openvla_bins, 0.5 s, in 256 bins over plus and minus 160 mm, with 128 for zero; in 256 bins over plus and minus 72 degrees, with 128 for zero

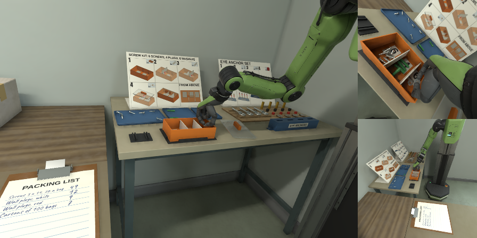R 110 29 806, 3 96 28, -58 -21 79, 5, tips 18 32 107, 18 59 108, 6 45 63, -11 43 56. Base. Camera 1156, 11 -92 -37

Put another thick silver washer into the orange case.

129 120 128 130 125 129 25 128 121 130 127 135 129 128 128 128 128 128 128 128 128 128
